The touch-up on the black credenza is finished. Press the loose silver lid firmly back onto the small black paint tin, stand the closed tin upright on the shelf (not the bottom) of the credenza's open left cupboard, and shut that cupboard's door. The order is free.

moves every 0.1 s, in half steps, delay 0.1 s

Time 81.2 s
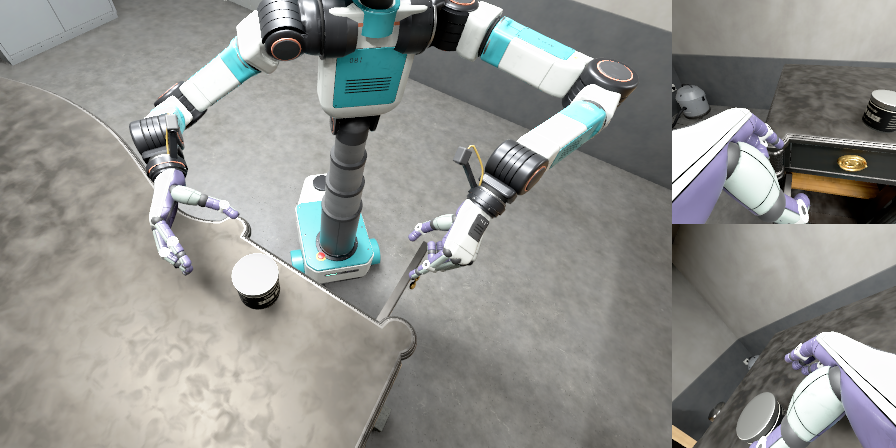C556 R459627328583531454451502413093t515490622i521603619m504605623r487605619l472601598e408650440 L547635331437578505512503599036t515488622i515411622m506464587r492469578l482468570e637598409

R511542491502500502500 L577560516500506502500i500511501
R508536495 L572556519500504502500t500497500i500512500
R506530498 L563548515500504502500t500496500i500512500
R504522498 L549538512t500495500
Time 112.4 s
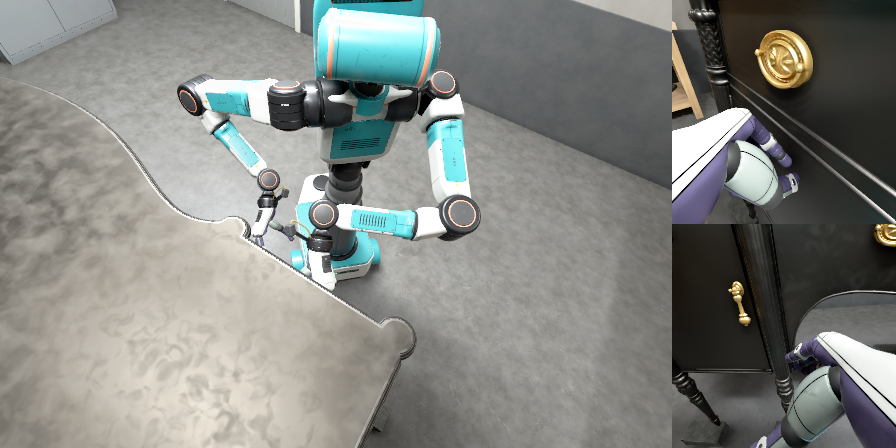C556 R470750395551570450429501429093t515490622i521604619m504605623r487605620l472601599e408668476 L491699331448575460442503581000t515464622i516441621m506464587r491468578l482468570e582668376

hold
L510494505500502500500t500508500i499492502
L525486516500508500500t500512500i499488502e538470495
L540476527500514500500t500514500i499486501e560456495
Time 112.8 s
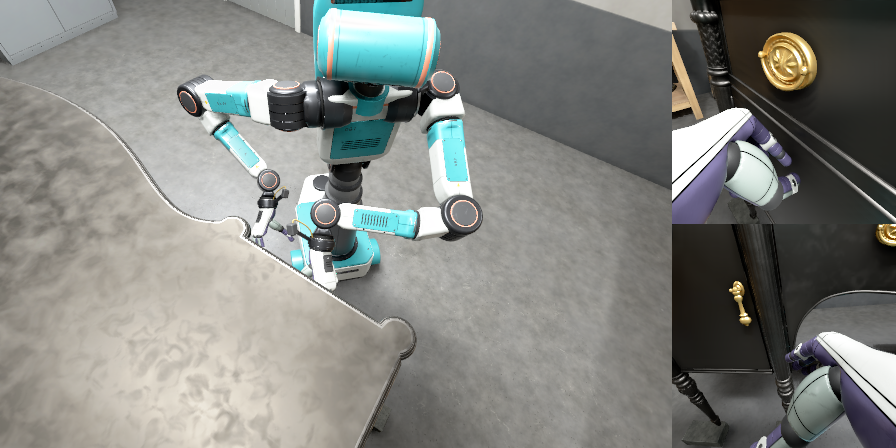C556 R470750394551570450429501429093t515490622i521604619m504605623r487605620l472601599e408668476 L492698332447575461443503582002t515467622i516437622m506464587r491468578l482468570e583668376

L553470536500518500500t500513500i499488500
L559468538502518500500t500512500i500489500
L557468536502518500500t500512500i500489500
L546470528500516500500t500512500i500488499
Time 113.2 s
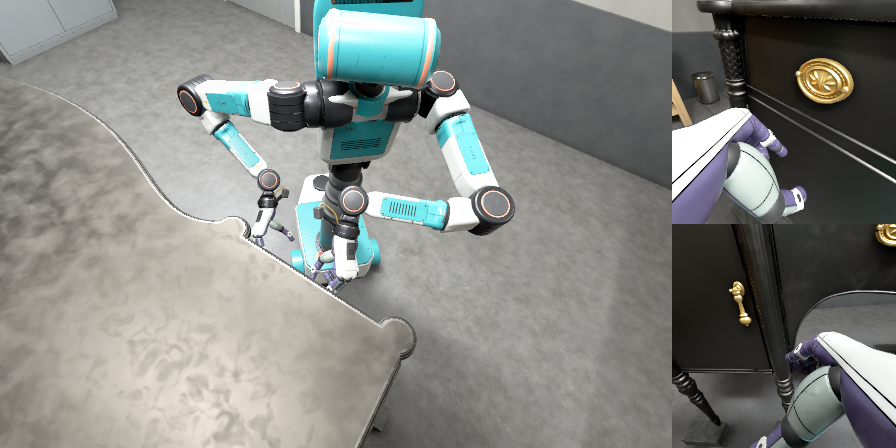C556 R470750394551570450429501429093t515490622i521604619m504605623r487605620l472601599e408668476 L504691339443575468454503589025t515483622i515422623m506464587r491468578l482468570e599660377

L536476521500512500500t500512500i500488499
L523484514500508500500t500512500i500488498
L510492505t500512500i500489498
Lt500512499i500490497
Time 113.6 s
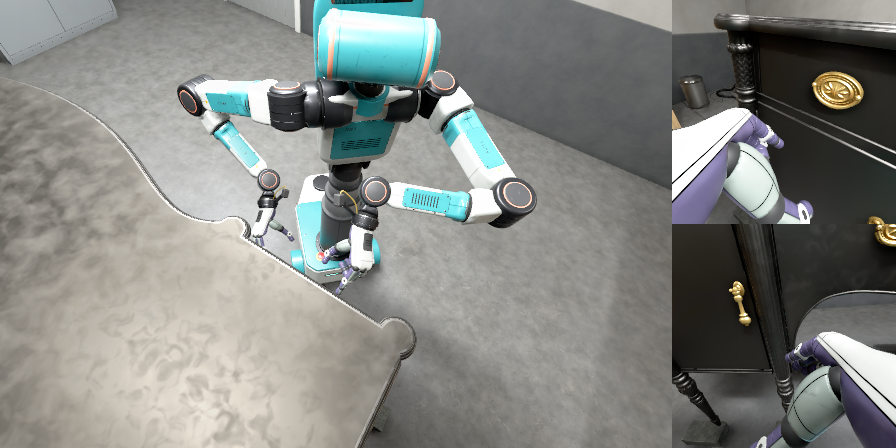C556 R470750394551570450429501429093t515490622i521604619m504605623r487605620l472601599e408668476 L511687344440575472461503592047t515497622i515408622m506464587r491468578l482468570e611656380

Lt500511499i500491497
hold
Lt500504500
hold
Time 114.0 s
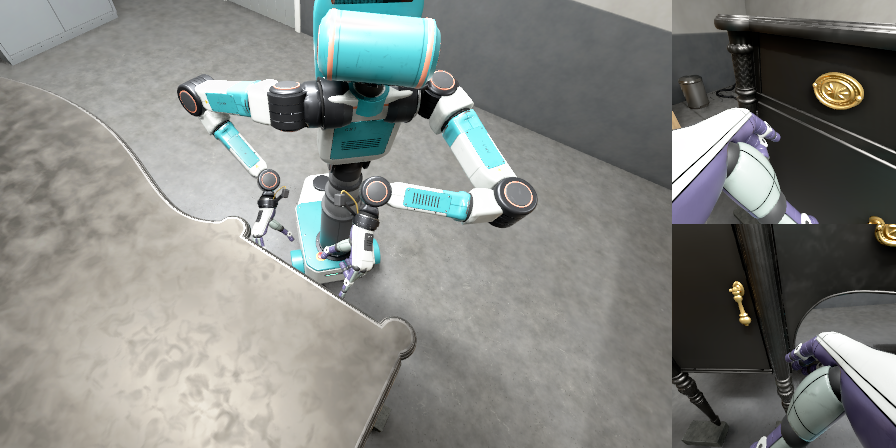C556 R470750394551570450429501429093t515490622i521604619m504605623r487605620l472601599e408668476 L511687344440575472461503592064t515509622i515397619m506464587r491468578l482468570e611656381

hold
hold
hold
hold
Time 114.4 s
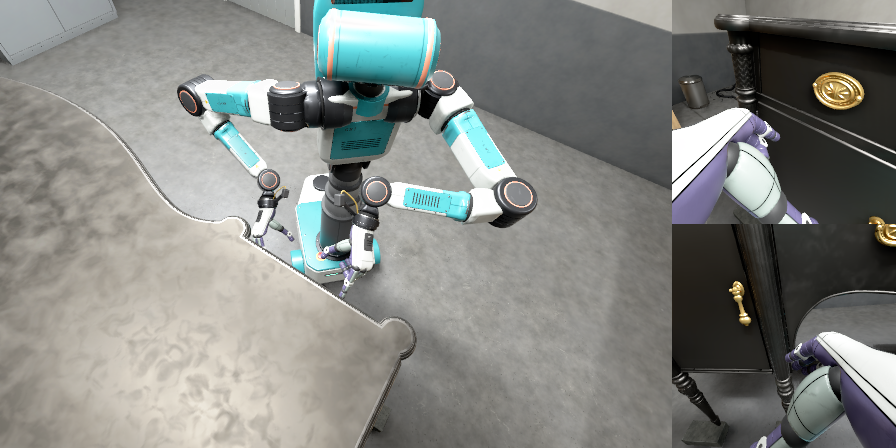C556 R470750394551570450429501429093t515490622i521604619m504605623r487605620l472601599e408668476 L511687344440575472461503592065t515510622i515397619m506464587r491468578l482468570e611656381

hold
hold
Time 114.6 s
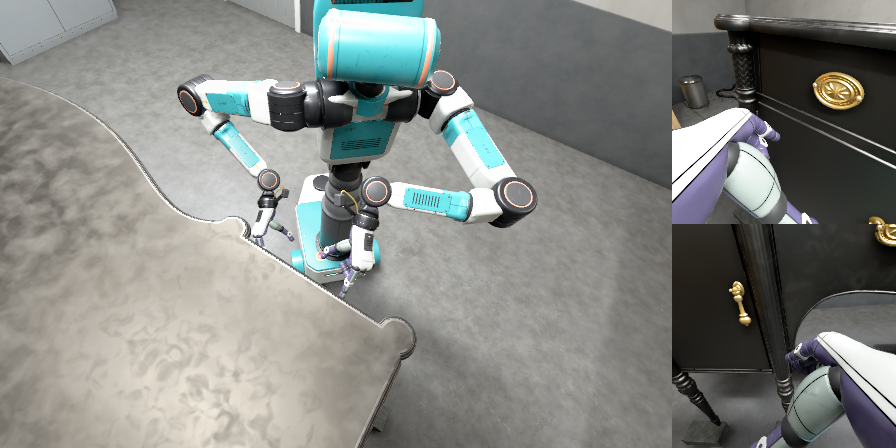C556 R470750394551570450429501429093t515490622i521604619m504605623r487605620l472601599e408668476 L511687344440575472461503592065t515510622i515397619m506464587r491468578l482468570e611656381

hold
hold
hold
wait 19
R500498500
done
